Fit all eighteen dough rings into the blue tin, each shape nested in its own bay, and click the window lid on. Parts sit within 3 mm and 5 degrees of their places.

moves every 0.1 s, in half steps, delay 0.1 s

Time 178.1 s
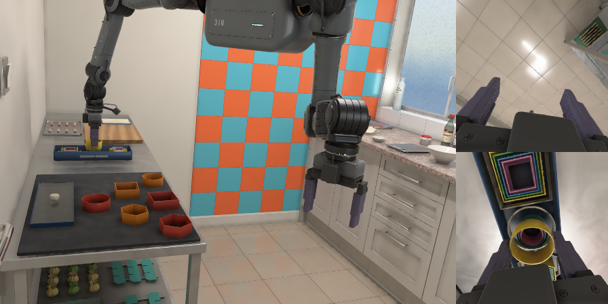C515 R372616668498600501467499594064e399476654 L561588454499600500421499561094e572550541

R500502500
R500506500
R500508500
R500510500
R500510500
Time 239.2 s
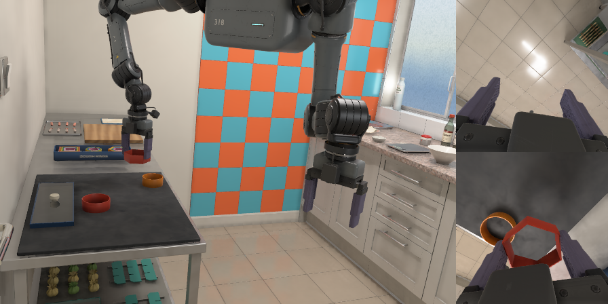C515 R427606606499600499407499538079e397480649 L561588454499600500421499561094e571550541

R458498591500492500500
R458500589500492500500
R458504589498494500500
R458504591500494500500
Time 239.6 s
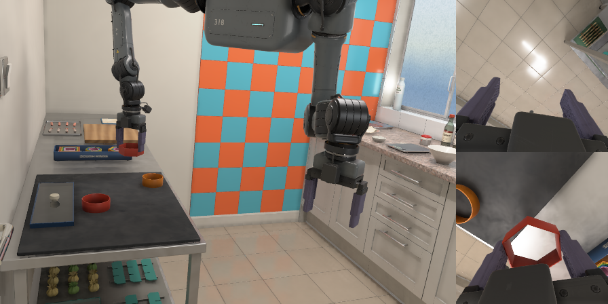C515 R417606626499600499405499532079e400468655 L561588454499600500421499561094e571550541

R456502591500492500500
R456504591500492500500
R458504591500492500500
R458506591500492502500
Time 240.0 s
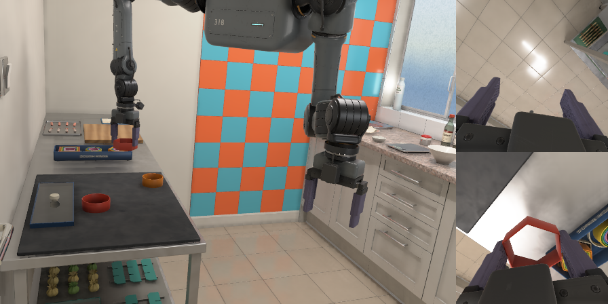C515 R408607646499600499404500527079e401463656 L561588454499600500421499561094e571550541

R458508587500494502500
R464510578500494500500
R469510567500494500500
R477514550
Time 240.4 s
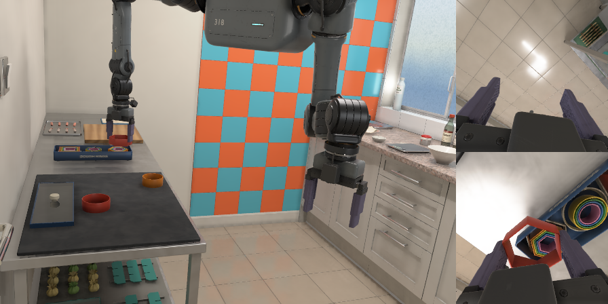C515 R398609665499600498402499521079e401464656 L561588454499600500421499561094e571550541

R484516535502498500500
R492518517
R497518503
R500520500
